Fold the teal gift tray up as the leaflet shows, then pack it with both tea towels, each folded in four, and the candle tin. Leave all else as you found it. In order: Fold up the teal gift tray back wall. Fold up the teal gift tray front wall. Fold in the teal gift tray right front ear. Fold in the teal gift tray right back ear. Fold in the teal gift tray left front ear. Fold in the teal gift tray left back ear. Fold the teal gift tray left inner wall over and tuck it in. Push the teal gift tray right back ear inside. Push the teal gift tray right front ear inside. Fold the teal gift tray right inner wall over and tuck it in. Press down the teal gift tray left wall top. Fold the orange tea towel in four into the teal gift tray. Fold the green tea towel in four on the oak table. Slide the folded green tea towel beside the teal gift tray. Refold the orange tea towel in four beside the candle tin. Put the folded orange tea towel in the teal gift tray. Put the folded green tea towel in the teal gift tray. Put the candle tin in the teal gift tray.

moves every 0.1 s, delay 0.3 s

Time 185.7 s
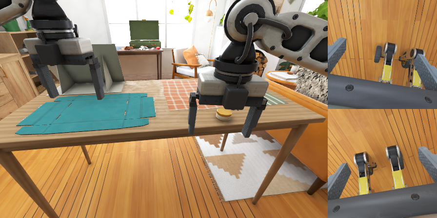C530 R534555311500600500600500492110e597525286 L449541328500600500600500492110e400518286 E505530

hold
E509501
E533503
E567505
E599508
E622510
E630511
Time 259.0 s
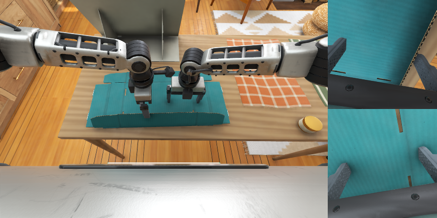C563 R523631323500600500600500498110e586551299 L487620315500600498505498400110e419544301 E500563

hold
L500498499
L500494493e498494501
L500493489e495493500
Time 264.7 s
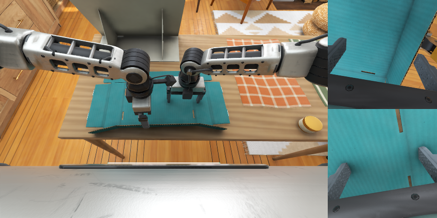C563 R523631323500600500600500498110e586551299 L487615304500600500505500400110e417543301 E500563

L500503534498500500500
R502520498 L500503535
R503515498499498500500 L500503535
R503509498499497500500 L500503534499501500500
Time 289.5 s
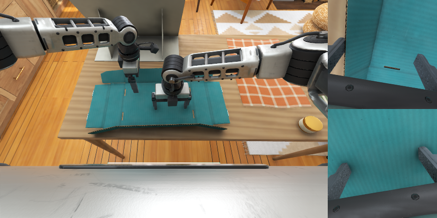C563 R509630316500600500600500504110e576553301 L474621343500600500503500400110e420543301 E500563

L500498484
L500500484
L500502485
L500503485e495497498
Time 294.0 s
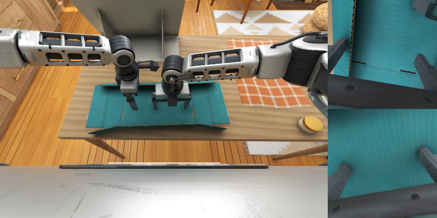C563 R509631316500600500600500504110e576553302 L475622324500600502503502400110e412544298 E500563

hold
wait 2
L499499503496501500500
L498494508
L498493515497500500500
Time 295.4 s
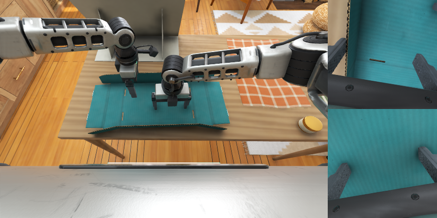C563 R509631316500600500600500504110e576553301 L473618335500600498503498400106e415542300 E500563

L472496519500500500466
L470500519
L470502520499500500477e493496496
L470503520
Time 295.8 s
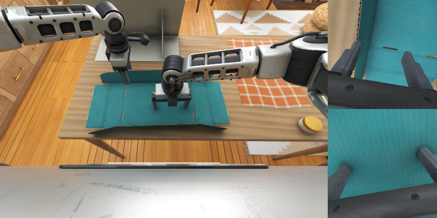C563 R509631316500600500600500504110e576553302 L466611342500600498503498400066e412539299 E500563

L471503520500500500487
L473506519
L476509518
L485518513
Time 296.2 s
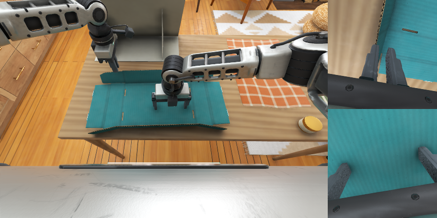C563 R509631316500600500600500504110e576553301 L453611350500600498503498400013e409538298 E500563

L493527506
L498527501
L499521501
L500512501
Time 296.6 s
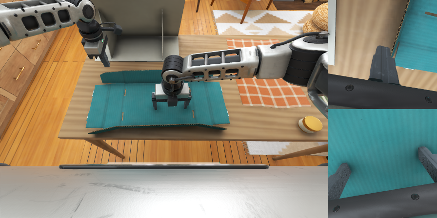C563 R509631316500600500600500504110e576553301 L443615357500600498503498400000e410540297 E500563

hold
hold
hold
L500501496
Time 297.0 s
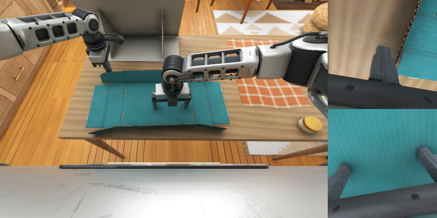C563 R509631316500600500600500504110e576553301 L442623356500600498503498400000e412544297 E500563

L500501489
L499502483e485496492
L500502480e484494491
L504502478
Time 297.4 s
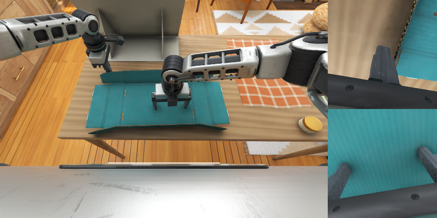C563 R509631316500600500600500504110e576553301 L443623355500600498503498400000e411544297 E500563

L509503477
L515503477
L520503478
L526503481
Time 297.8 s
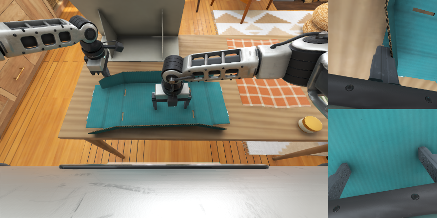C563 R509631316500600500600500504110e576553302 L444623345500600499503499400000e404542293 E500563

L529502485
L529501489
L526502493e513501509
L523502498
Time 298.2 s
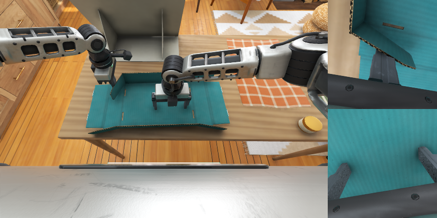C563 R509631316500600500600500504110e576553302 L453623336500600498503498400000e402543292 E500563

L522502503
L519502507
L516502510
L513502512
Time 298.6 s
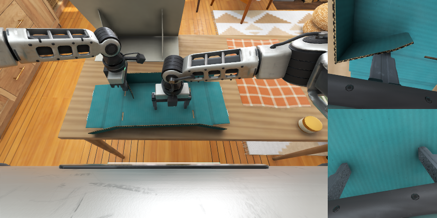C563 R509631316500600500600500504110e576553302 L464623333500600498503498400000e408543295 E500563

L510502511
L506502507
hold
hold
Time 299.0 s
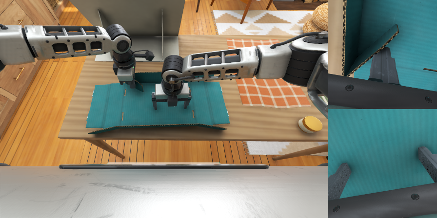C563 R509631316500600500600500504110e576553301 L471623337500600498503498400000e414545299 E500563

hold
L494502497
L488502492
L480503490
L474503491
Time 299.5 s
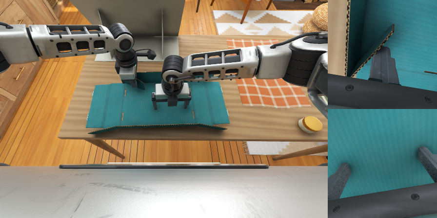C563 R509631316500600500600500504110e576553302 L472623337500600498503498400000e416545300 E500563

L470504498
L468504507e484495491
R501520499 L465504514e487493493
L465504518e490496494
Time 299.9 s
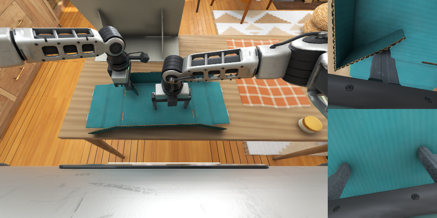C563 R509631316500600500600500504110e576553302 L465623333501600498502498400000e408544296 E500563

L472503519
L480501518
L488501511
hold
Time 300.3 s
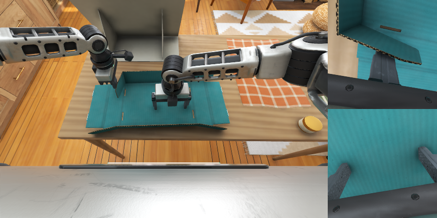C563 R509631316500600500600500504110e576553302 L451623337500600498503498400000e403542292 E500563

hold
L500502502
L500502501
L499500493
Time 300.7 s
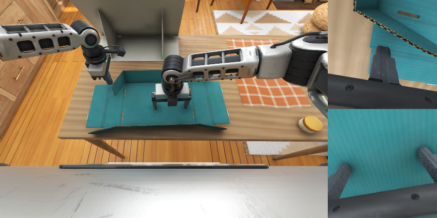C563 R509631316500600500600500504110e576553302 L446623341500600498503498400000e402542292 E500563

L496497483
L494494472
L493493463
L494492459
L496491459
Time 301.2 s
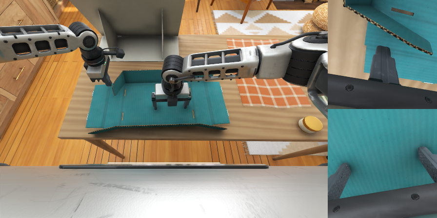C563 R509631316500600500600500504110e576553302 L445622337500600498503498400000e399541290 E500563

L499491459
L501490458e484491480
L501490458
L502490459
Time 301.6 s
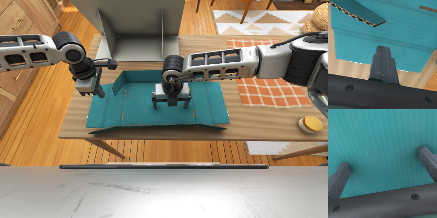C563 R509631316500600500600500504110e576553302 L443618320500600499503499400000e389538280 E500563

L503494459
L505497459
L508500459
L510504461
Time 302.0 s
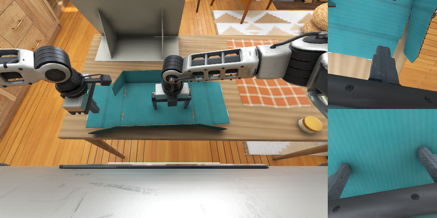C563 R509631316500600500600500504110e576553302 L443613301500600499503499400000e382536270 E500563

L508515471
L505525484
L502527495
L501522500e504507506
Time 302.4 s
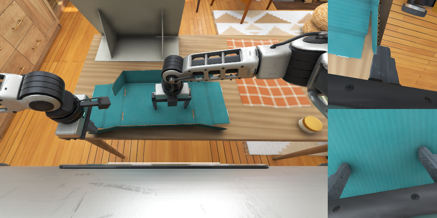C563 R509631316500600500600500504110e576553302 L446613282500600499503499400000e380537265 E500563

L500513502
hold
hold
hold
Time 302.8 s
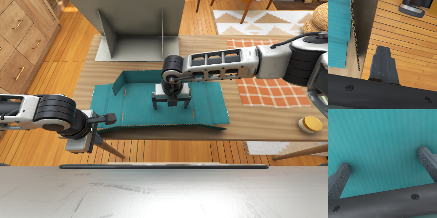C563 R509631316500600500600500504110e576553302 L448623278500600498503498400000e382542267 E500563

hold
hold
L499500502
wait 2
L500501502
hold
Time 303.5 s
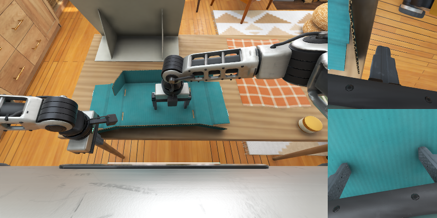C563 R509631316500600500600500504110e576553302 L448623278500600498503498400000e382542267 E500563

L500501503
L498503507
L495505513
L493504520
L492502525
L495501527
